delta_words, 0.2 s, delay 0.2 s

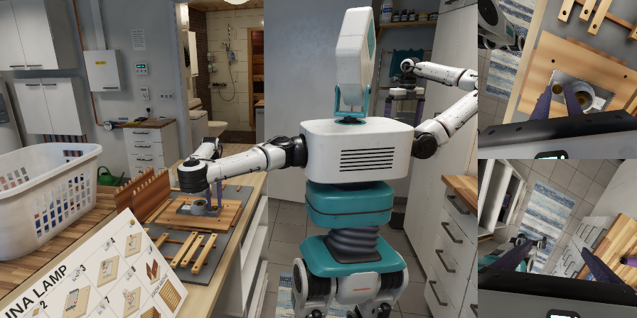R 709 328 1318, 0 100 0, 100 0 9, 128. L -119 584 1113, 0 100 0, -96 0 -29, 31. Base. Camera 647, -1 33 94, 100 3 0

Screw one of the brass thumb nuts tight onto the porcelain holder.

R right 0 L right 0 ccw 52 B500500500
